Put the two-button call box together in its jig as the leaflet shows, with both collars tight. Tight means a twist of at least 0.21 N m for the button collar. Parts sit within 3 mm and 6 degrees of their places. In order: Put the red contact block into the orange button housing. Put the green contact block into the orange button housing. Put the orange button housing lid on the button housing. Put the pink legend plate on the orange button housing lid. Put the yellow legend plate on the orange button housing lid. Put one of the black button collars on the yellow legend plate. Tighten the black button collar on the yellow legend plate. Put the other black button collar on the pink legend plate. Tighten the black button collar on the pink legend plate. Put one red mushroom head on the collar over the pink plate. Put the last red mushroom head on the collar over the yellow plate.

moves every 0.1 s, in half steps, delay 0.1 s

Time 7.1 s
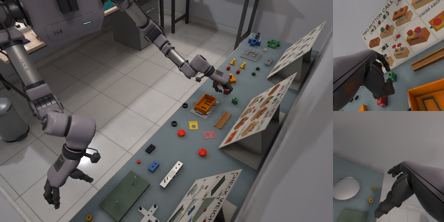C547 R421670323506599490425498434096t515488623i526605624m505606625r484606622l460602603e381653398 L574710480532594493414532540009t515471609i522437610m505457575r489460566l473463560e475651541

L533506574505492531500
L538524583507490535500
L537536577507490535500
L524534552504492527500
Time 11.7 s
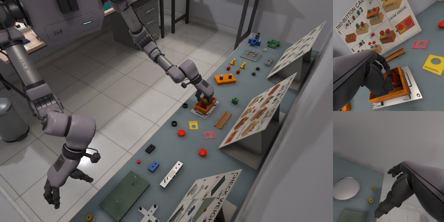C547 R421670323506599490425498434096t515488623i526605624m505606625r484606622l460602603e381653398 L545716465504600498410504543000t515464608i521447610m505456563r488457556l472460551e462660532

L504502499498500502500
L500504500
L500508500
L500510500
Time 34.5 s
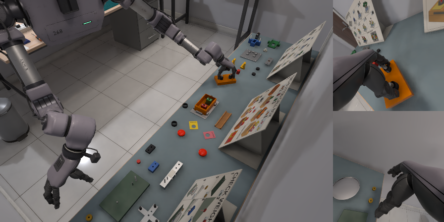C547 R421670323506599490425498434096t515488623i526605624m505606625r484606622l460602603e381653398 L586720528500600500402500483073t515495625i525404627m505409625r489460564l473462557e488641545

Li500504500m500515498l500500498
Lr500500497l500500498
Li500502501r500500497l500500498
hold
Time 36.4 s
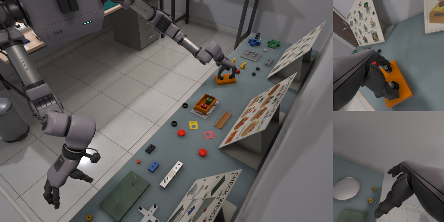C547 R421670323506599490425498434096t515488623i526605624m505606625r484606622l460602603e381653398 L586719528500600500402500482077t515497625i525404627m505406625r488459558l472461552e488640546

L498456502i501493498m500496500r500501506l500502505
L493462503i501494498r500500505l500501504
L491470505500502502500l500500503
L493484505r500500502
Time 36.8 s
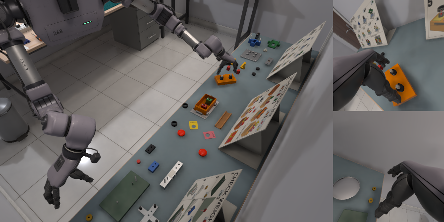C547 R421670323506599490425498434096t515488623i526605624m505606625r484606622l460602603e381653398 L585710529501600500402501482093t515506625i526397625m505399625r489460564l473463558e489633554

hold
Li500499500l500500501
hold
L502500500i500501500
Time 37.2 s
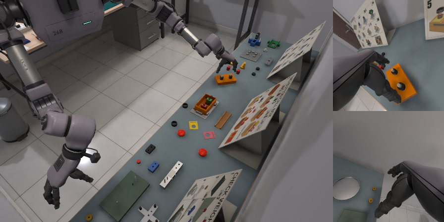C547 R421670323506599490425498434096t515488623i526605624m505606625r484606622l460602603e381653398 L584709529500600500401500483093t515506625i526397625m505400625r489460566l473462559e490630556

L507508497
L511518492i500502500
L509536491i500502500
L505550497i500502500m500502500
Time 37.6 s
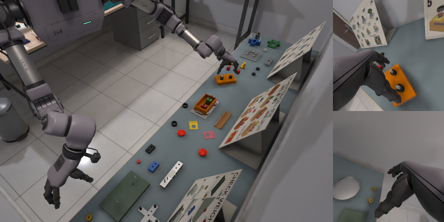C547 R421670323506599490425498434096t515488623i526605624m505606625r484606622l460602603e381653398 L586711528500600500401500483092t515506625i526399625m505400625r489460566l473462560e490632554

L498550500t500496500i500505500m500505500
L498536500i499505500m500505500
L500518500i499505500m500505500
Lt500497499i500505500m500505500
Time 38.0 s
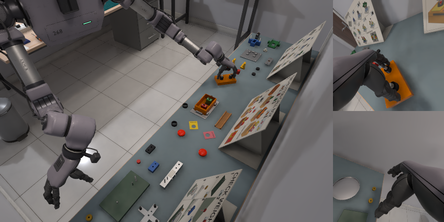C547 R421670323506599490425498434096t515488623i526605624m505606625r484606622l460602603e381653398 L586720528500600500401500483083t515502625i525404625m505404625r489460566l473462560e489640545

Lt500497500i499505500m500505500
L500500500t500496500i499505500m500505500
Lt500495500i499505500m500499500
Li499505500m500498500
Lt500498500i500502500m500502500
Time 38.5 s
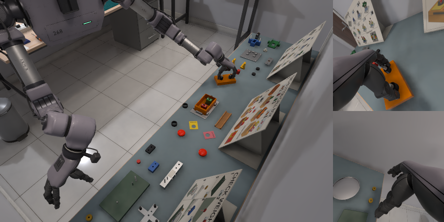C547 R421670323506599490425498434096t515488623i526605624m505606625r484606622l460602603e381653398 L586720528500600500401500483074t515499624i524410625m505409625r489460566l473462560e489641545

Lt500490501i500505501m500507500r500500499l500500498
L500498500t501482500i499509500m500511499r500500497
L500488500t501479500i499511500m500510499l500500497
L497474495500498500500t501479500i499511500m500511499r500500497
L485456477500494500500t501479499i499511500r500500497l500500498
L471448453500488500500l500500498
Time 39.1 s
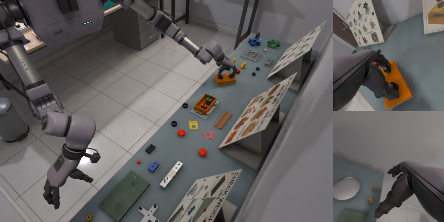C547 R421670323506599490425498434096t515488623i526605624m505606625r484606622l460602603e381653398 L586718528500600500402500482071t515497625i524412625m505410625r489460563l473462557e489639547

L455450428500478500500r500500497l500500498
L445458410500470502500
L440468404500464502500r500499497l500499498
L437474399500462500500
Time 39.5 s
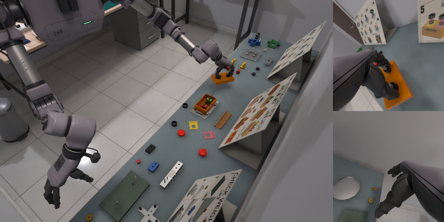C547 R421670324506599490425498434096t515488623i526605624m505606625r484606622l460602603e381653398 L577708515500600500405500468071t514497625i524412626m505410625r489460559l473462555e486638550

L435480399500460500500
L437488399500460502500r500499499l500499498
L435494395500460502500
L437500397500462502500
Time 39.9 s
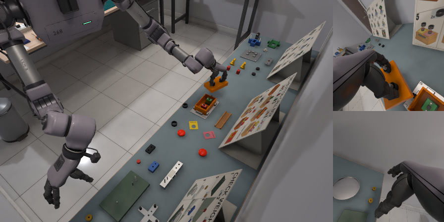C547 R421670324506599490425498434096t515488623i526605624m505606625r484606622l460602603e381653398 L566704497501600500416501446071t514497624i524412626m505410625r488459557l473461553e479653533

L442506408500464502500t502479500r500499499l500499499
L450512419500466500500
L463514442500476500500
L477510464500488502500
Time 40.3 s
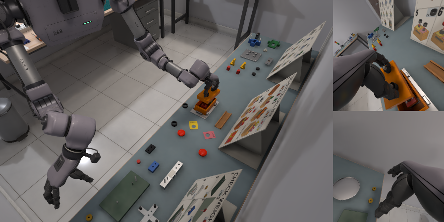C547 R421670323506599490425498434096t515488623i526605624m505606625r484606622l460602603e381653398 L552705475501600499436500423071t514497625i524412626m505410625r488458556l472460551e471661508

L490506484502494502500
hold
L500500500500500500500
L500500502
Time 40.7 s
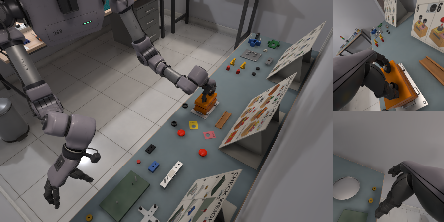C547 R421670323506599490425498434096t515488623i526605624m505606625r484606622l460602603e381653398 L549706470500600500441500419071t515497625i524412626m505410625r488457556l472460551e470662501

hold
L502500500
L504502501
L504504501
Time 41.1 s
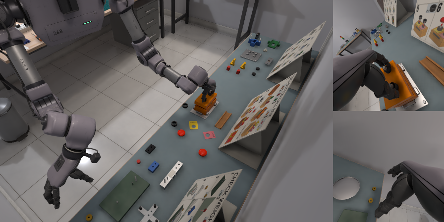C547 R421670323506599490425498434096t515488623i526605624m505606625r484606622l460602603e381653398 L549706471500600500441500419071t515497625i524412626m505410625r488457556l472460551e470662501

L502504500
L502506500
L500510500
L500512500
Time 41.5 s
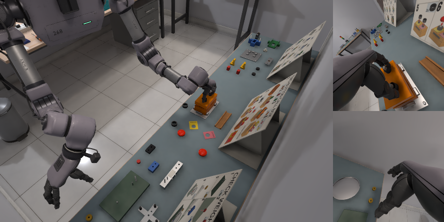C547 R421670323506599490425498434096t515488623i526605624m505606625r484606622l460602603e381653398 L549707471500600500441500419071t515497625i524412626m505410625r488457556l472460551e470662501

L500512500
L500512500
L500510500
L500514500
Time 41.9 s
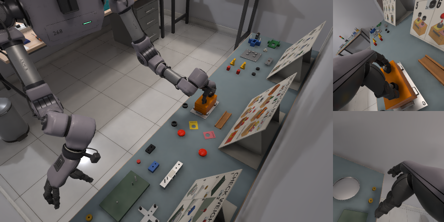C547 R421670323506599490425498434096t515488623i526605624m505606625r484606622l460602603e381653398 L550710471500600500441500419071t515497625i524412626m505410625r488457556l472460551e470662501

L498518500t503478499
L498520502
L498522502
L498522502500502502500t502478499
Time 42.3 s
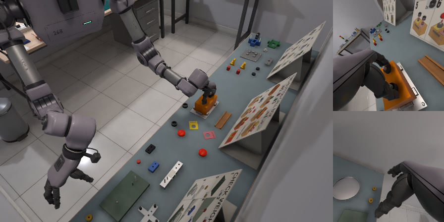C547 R422670323506599490425498434096t515488623i526605624m505606625r484606622l460602603e381653398 L550710471500600500441500419070t514498625i524414626m505411625r488457556l472460551e470662501

L496524499
L498500500500500502500
hold
hold
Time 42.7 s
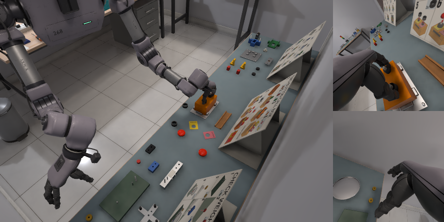C547 R422670323506599490425498434096t515488623i526605624m505606625r484606622l460602603e381653398 L550710471501600500441500419070t514498624i524414626m505411625r488457556l472460551e470662500

hold
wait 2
L498498502500502502500
L498496502
hold
